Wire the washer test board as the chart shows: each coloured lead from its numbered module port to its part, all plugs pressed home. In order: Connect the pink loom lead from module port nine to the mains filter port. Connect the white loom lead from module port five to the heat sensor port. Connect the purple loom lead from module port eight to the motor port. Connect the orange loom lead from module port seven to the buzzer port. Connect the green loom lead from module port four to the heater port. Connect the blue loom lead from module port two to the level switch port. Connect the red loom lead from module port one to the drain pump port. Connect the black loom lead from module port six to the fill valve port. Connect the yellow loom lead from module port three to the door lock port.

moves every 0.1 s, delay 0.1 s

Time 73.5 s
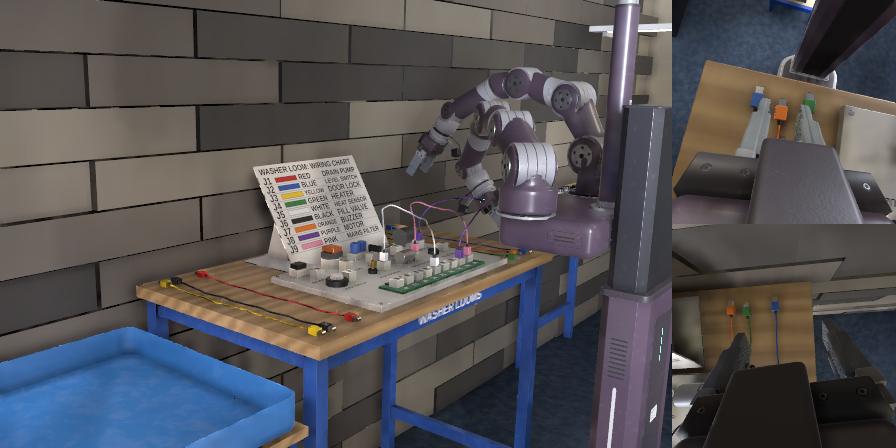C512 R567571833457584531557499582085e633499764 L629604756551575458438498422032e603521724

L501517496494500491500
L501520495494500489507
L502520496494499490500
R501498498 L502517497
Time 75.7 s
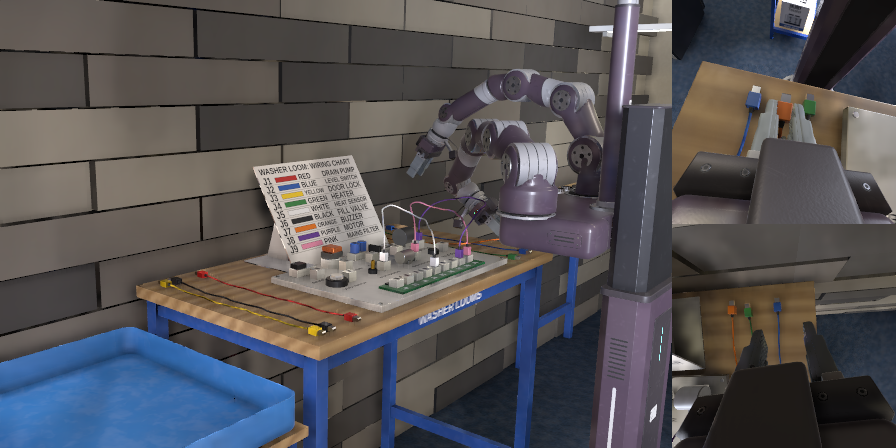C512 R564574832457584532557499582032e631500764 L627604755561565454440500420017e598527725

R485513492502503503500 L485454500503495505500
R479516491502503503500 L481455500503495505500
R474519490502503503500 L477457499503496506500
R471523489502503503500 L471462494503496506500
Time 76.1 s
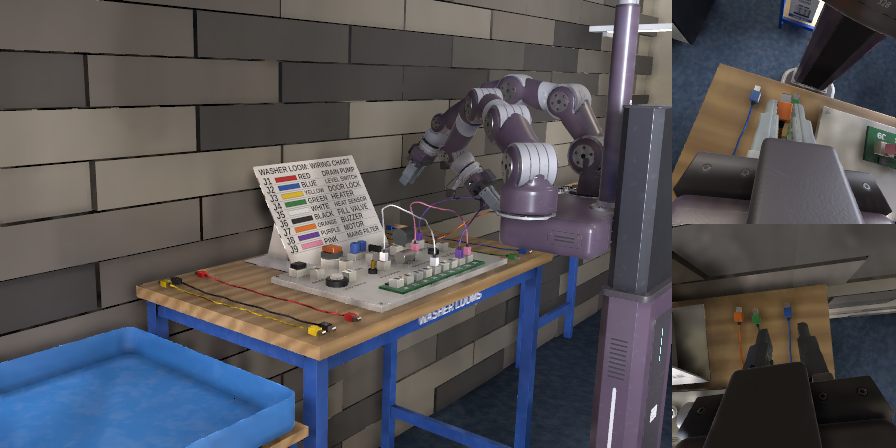C512 R556580829455582535560499580032e627503764 L620587756559571462446500416017e596513720

R469526487502503503500 L466467488503496506500
R469527482503503503500 L461477480503495506500
R469526479503503503500 L459487475503495506500
R470526480502503504500 L466492476503496506500
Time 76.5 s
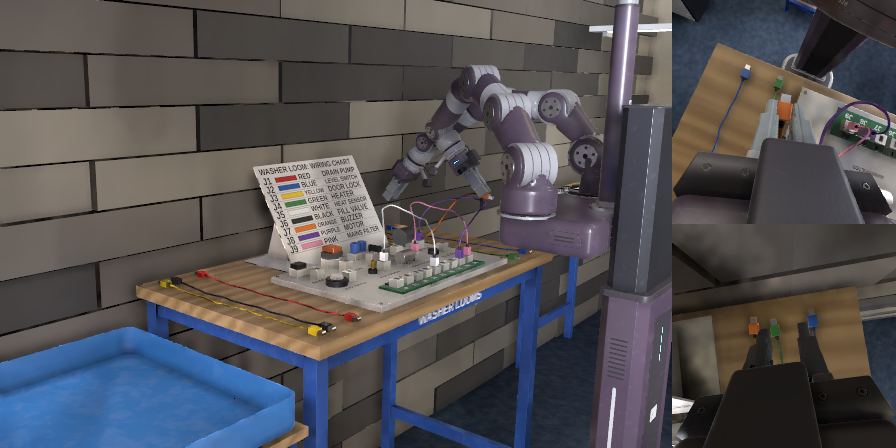C512 R543593823454580539564499577032e618513762 L605576750555578471453500412017e591499711

R472527482502503504500 L476495481502497506500
R478523485502503504500 L488497490501498504500
R484517487502503503500 L496498496
R492509492
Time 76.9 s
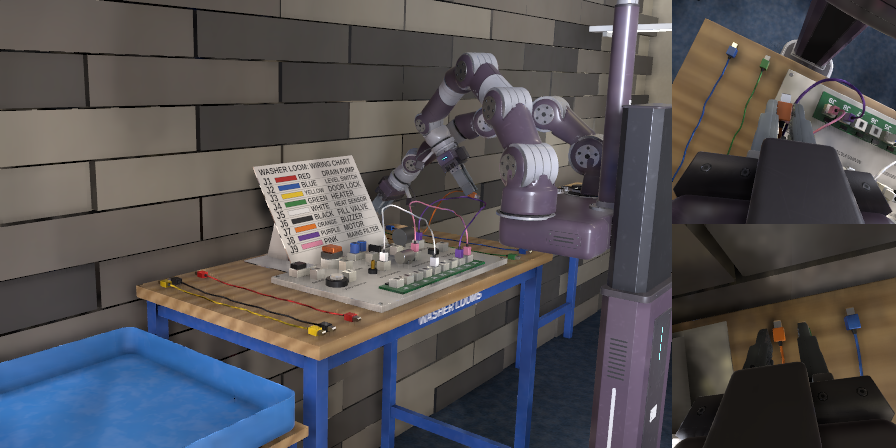C512 R531604817452576544568500574032e611525759 L595574744551582475457500410017e587491703

R498502497501500501500
hold
L501499499
R501500499501500501503
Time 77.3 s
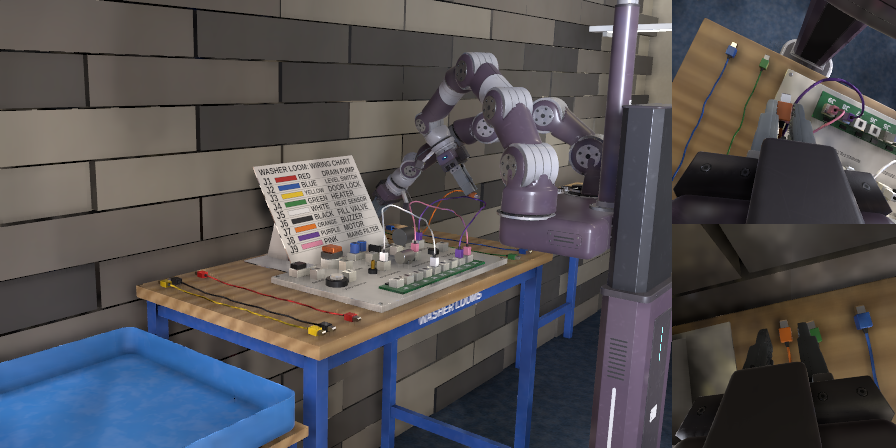C512 R530605815452575545568500573032e610529757 L596574744551582475457500410017e587491703

R498507500502497502500 L499499497
R495514502503493504500 L498500495
R494516503504492505500 L497500494
R495516503505493505500 L497500494
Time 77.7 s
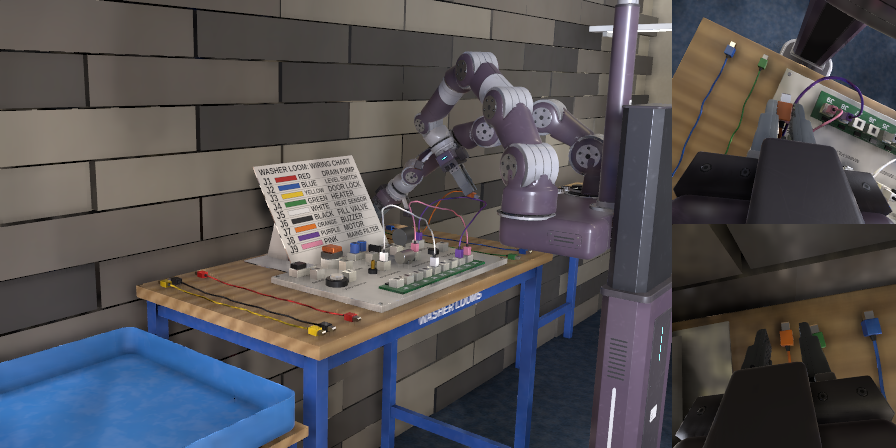C512 R528610816446572544563500578035e610532758 L595574743551582475457500410017e587491703

R498514501503496504500 L497500494
R500512499501498502500 L497499495
R500508498 L498499497
R500505498
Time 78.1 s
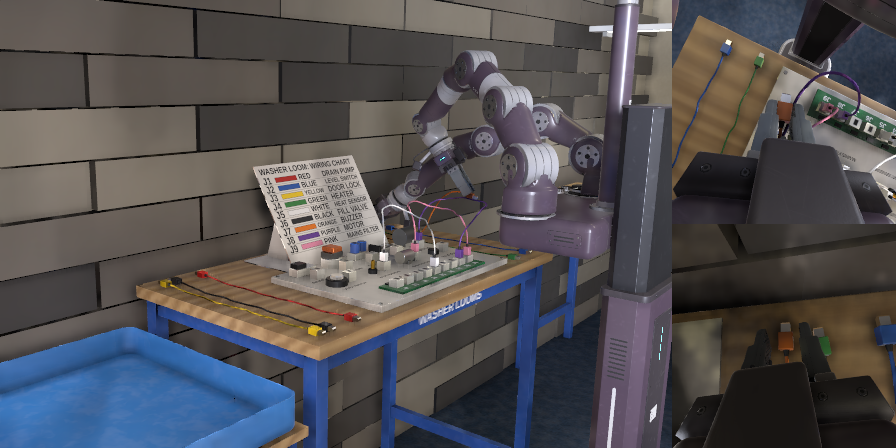C512 R527616817441568543559500581035e610538759 L593574742551582475457500410017e586490702

R500503499
R501502499
hold
hold
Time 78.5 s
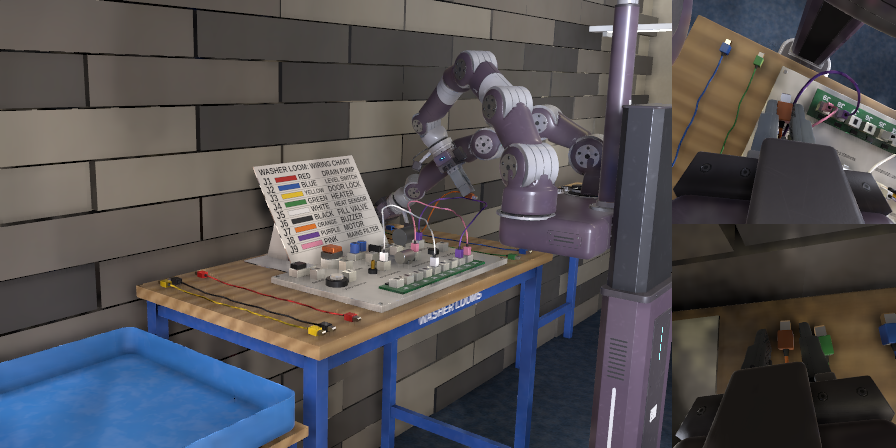C512 R527618817441568543559500581035e610541759 L593574742551582475457500410017e586490702

hold
R501500499500500500465
hold
hold
R500498498
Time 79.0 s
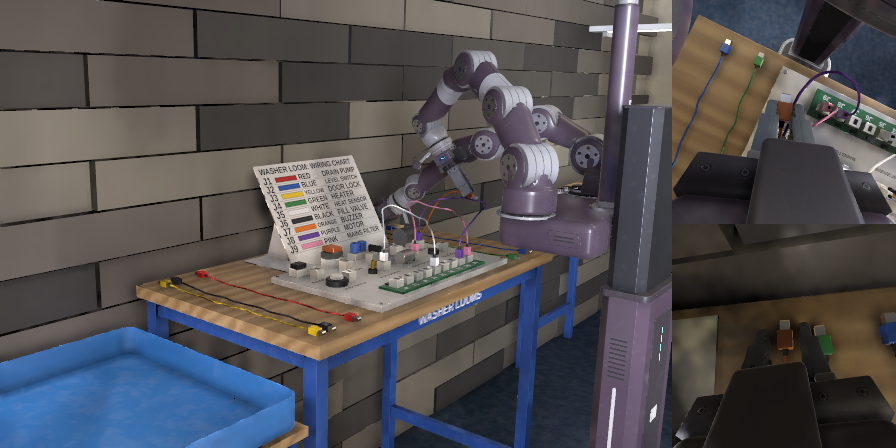C512 R527618817441568543559500581028e610541760 L593574742551582475457500410017e586490702

hold
hold
R501499499
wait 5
L500499498
hold
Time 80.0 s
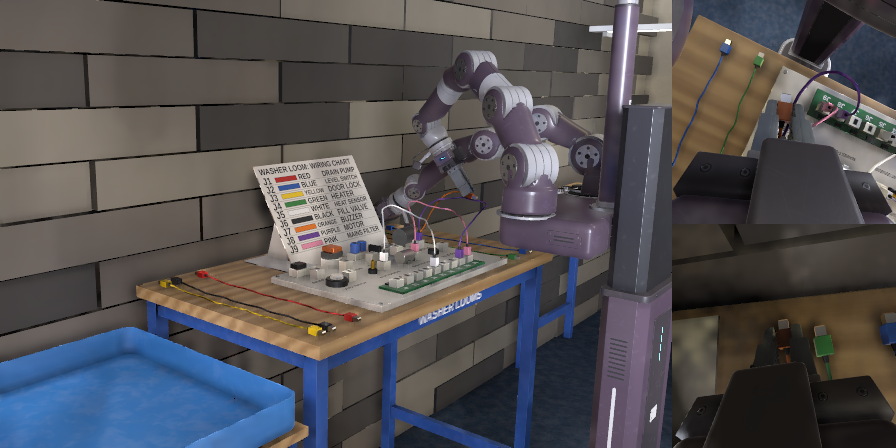C512 R527618817441568543559500581017e610541759 L593574741551582475457500410017e586490702

hold
hold
R503488497 L500492499
R506476494 L498483499
R509467492 L497476499
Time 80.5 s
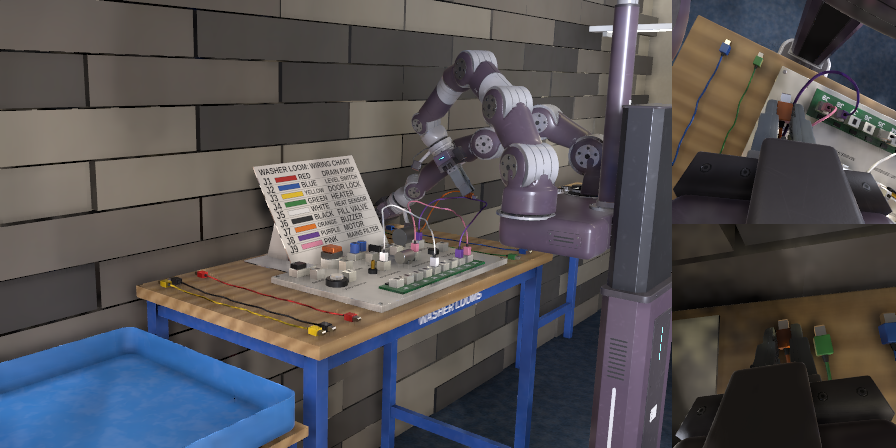C512 R527614817441568543559500581017e611536758 L593572742551582475457500410017e586489700

R511462491499501499500 L497473499502501500500
R512459489492506498500 L495476493507507502500
R514460486485512498500 L493481485513513503500
R516462484481514497500 L491486478516515504500
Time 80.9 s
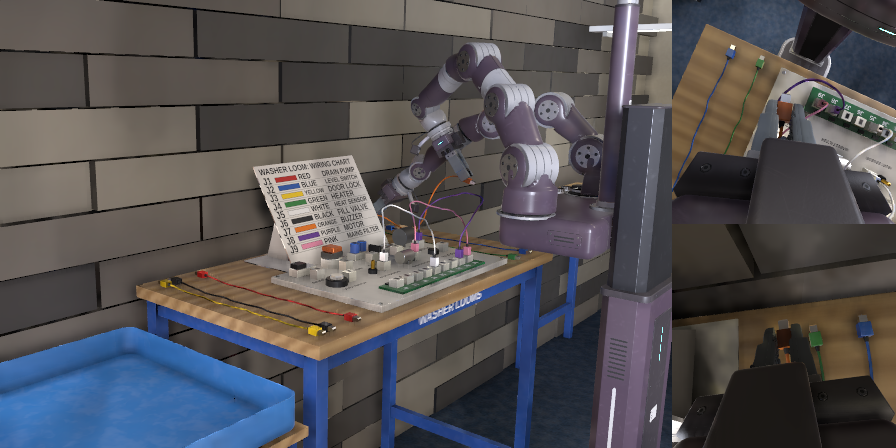C512 R531600814443570542562503579017e613522757 L591563741549584477453504412017e587485696

R517464482480514497500 L490490474517515504500
R520465479480513497500 L490492474516516504500
R522466478480513497500 L490495474516516505500
R523470476480514497500 L490497474516516505500
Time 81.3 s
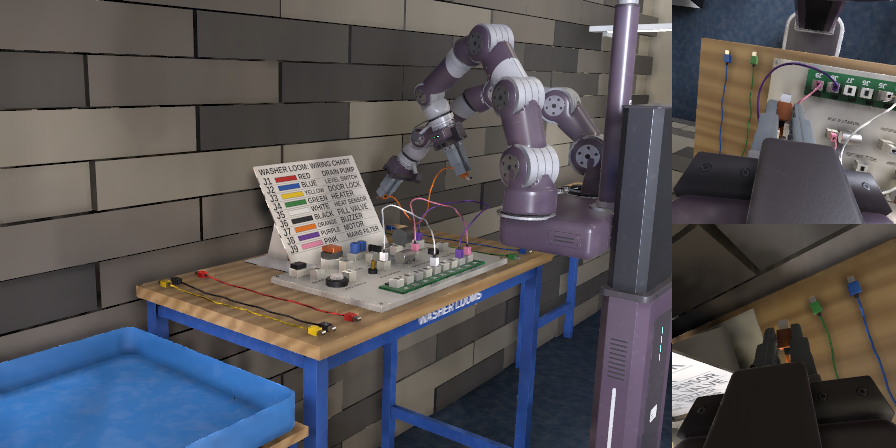C512 R539585806452582532577521561017e617503755 L586558731541591490434522428017e591475682

R524475473480514497500 L491498475516516504500
R525476471480513497500 L492497475516516504500
R526475471480513496500 L492497474516515504500
R527476470480514496500 L492498474516515505500
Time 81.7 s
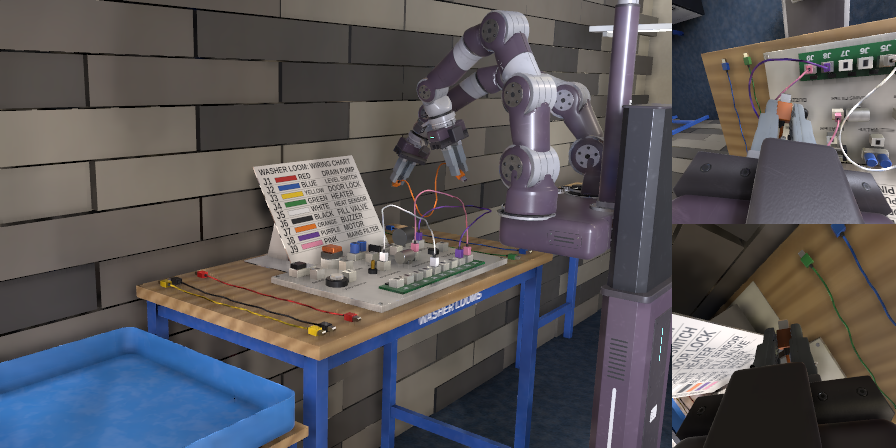C512 R548573795460590516588533535017e624492751 L582557720535594504418533454017e595469667

R526477469480514497500 L493500474516516505500
R526479468480514497500 L494503474516516504500
R526482467480514497500 L494506475516516504500
R525485465482514498500 L493510477516516505500
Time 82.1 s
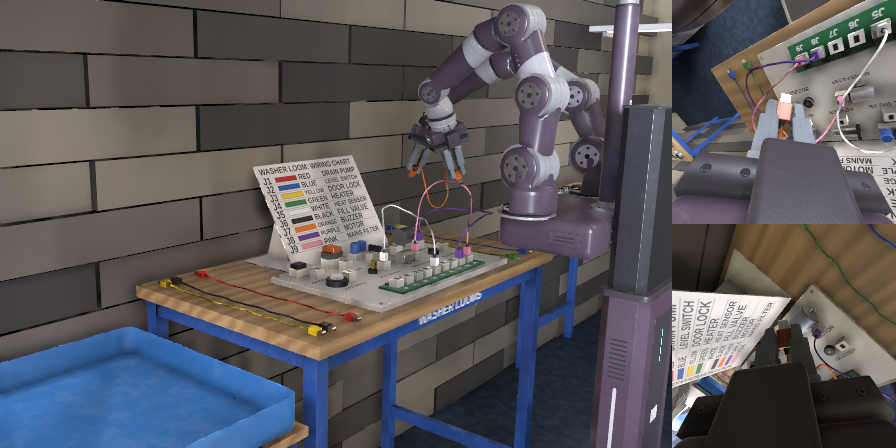C512 R561563780465593495593536502017e634482745 L578558707532592523407536487017e602467654

R525487463483515499500 L494514479516515505500e498501496
R524491461483515500500 L495519483516516504500e489502502
R524497461483514499500 L497523488515516505500e482506505
R522508464481514498500 L499526493514517506500e478508506
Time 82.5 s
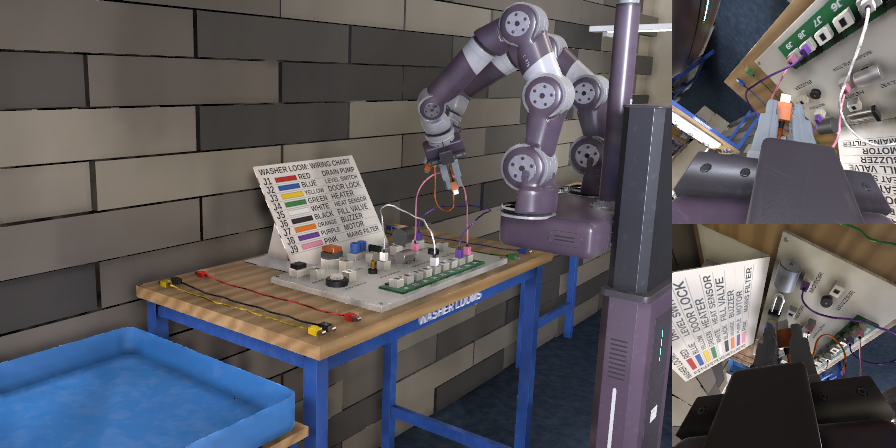C512 R569558766462591482591533476017e642477740 L575564700534587536406530515017e600468653

R520517468480513497500 L500527496513518507500
R515526476479512497500 L500528498512518507500
R510534483480513497500 L500528499512518508500
R506539490481514497500 L500528500512518508500
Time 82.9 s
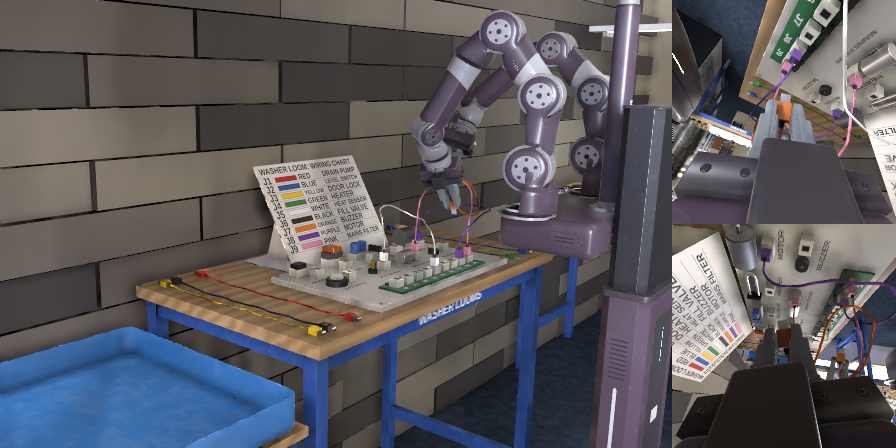C512 R577567752459583462584518448017e644479741 L575578697538581545413514548017e586474657

R503541495483513497500 L501527500511517507500
R501541499488507498500 L501527500507510505500
R500540500493502500500 L501526500
R501537500496500501500 L500525500
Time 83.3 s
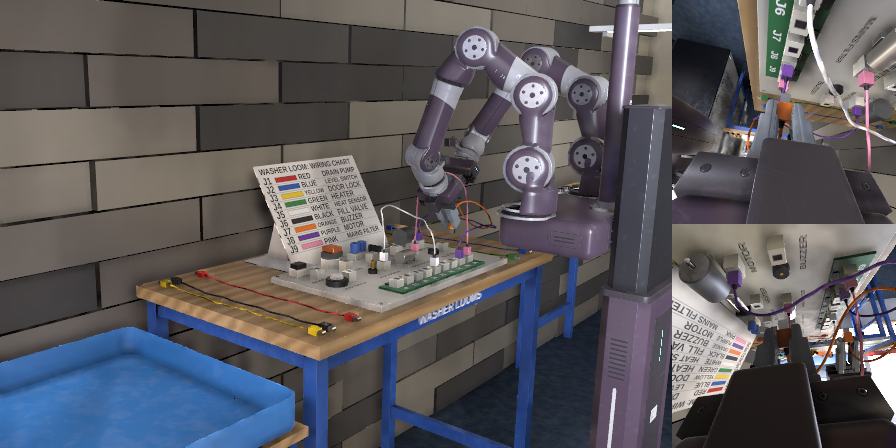C512 R578583750456575451576502435017e637487749 L575589698541578548424501564017e577481660

R502534499498500501500 L500523500500500500500
R503528498 L501519500
R503521498 L501515499500500501500
R502511499 L500508499
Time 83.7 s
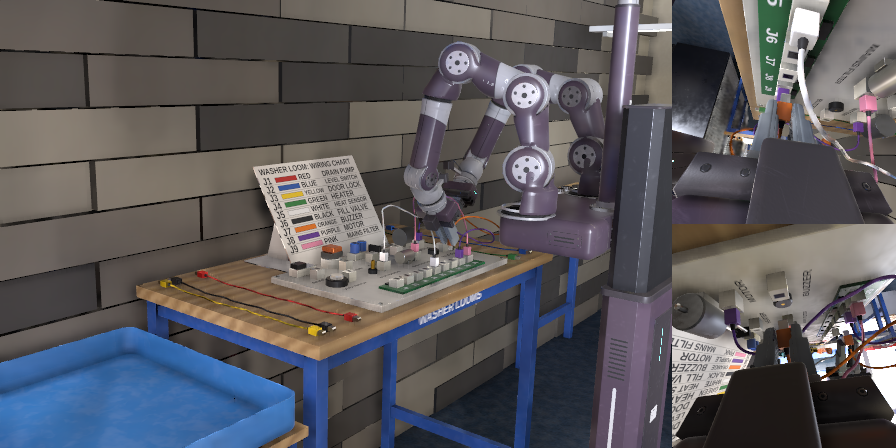C512 R578600749455572448576500435017e631499756 L574600698541578548424500565017e569489663

hold
hold
hold
hold
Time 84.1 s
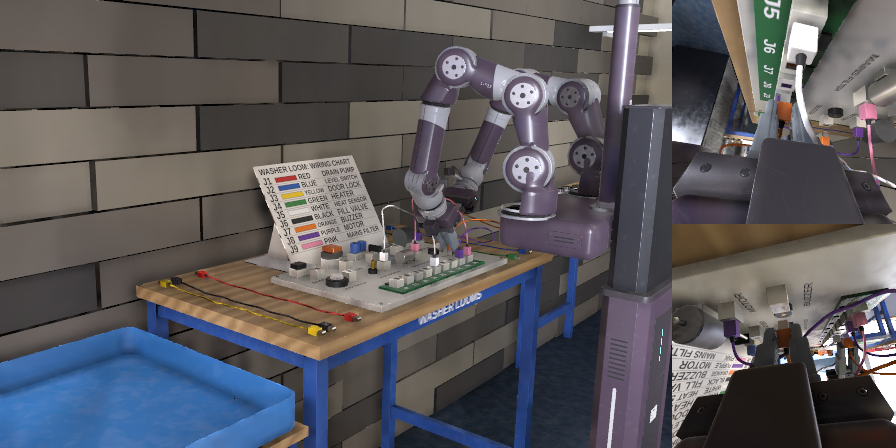C512 R578601749455573448576500435017e630500756 L574601698540578548424500565017e568490663

R501499500
L501499500
R501499500
R501499500 L501499500
